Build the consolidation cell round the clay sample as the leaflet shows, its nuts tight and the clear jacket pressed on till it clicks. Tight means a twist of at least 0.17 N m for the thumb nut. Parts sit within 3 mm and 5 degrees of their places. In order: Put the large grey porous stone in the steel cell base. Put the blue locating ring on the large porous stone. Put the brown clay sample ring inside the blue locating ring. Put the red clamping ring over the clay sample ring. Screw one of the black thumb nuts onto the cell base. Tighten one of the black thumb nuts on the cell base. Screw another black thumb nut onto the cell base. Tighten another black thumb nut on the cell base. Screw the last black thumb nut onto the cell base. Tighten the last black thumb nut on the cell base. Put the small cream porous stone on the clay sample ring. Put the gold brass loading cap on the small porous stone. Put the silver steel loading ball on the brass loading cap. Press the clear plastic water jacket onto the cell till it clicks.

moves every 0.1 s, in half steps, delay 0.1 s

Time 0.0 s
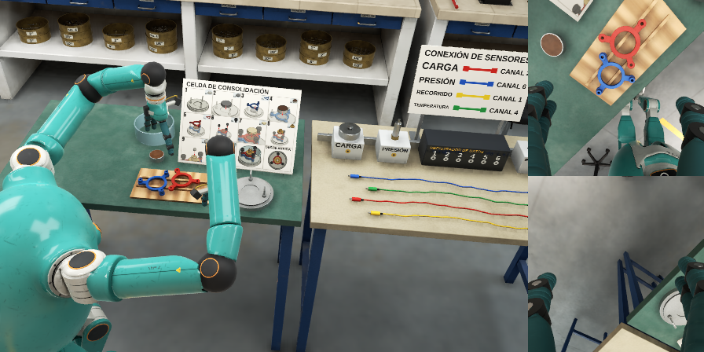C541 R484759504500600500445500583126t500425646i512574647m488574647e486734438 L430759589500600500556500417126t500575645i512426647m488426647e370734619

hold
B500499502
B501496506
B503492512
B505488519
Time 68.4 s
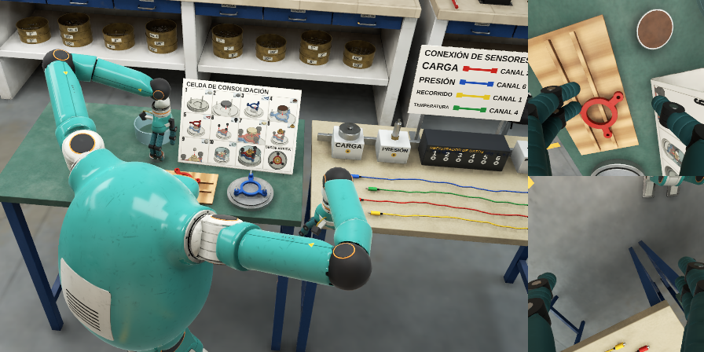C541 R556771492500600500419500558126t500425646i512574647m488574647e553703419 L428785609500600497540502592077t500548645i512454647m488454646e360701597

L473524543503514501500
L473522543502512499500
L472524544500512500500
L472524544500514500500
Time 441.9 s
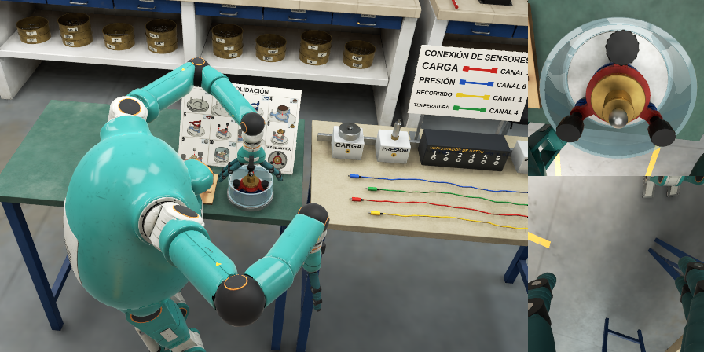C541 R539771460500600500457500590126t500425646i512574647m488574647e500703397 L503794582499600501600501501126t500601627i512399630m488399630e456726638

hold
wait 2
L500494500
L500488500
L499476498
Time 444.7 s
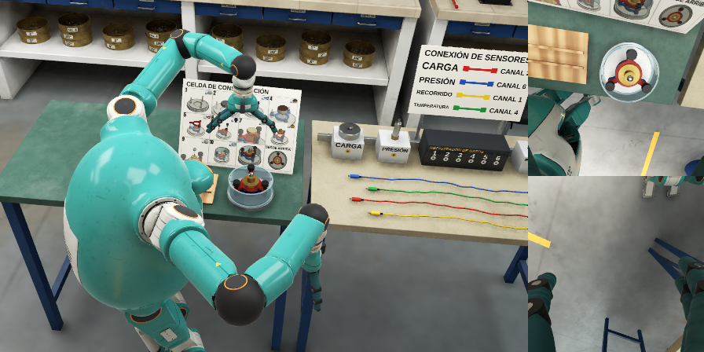C541 R539771460500600500457500590126t500425646i512574647m488574647e500703397 L495749587499600501600501501126t500602626i512397629m488398629e445702640

hold
hold
hold
hold
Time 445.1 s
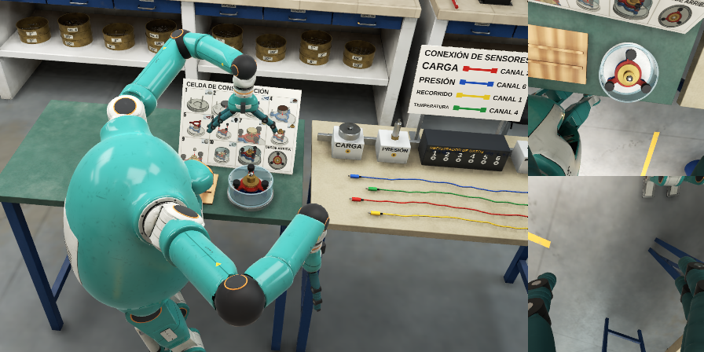C541 R539771460500600500457500590126t500425646i512574647m488574647e500703397 L495749587499600501600501501126t500602626i512397629m488398629e445703640

hold
hold
hold
hold
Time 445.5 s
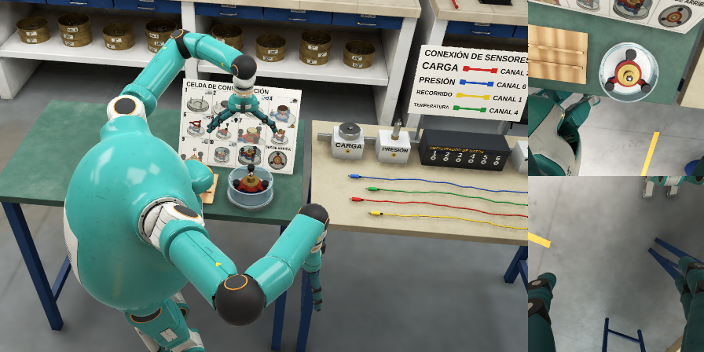C541 R539771460500600500457500590126t500425646i512574647m488574647e500703397 L495749587499600501600501501126t500602626i512397629m488398629e445703640

done
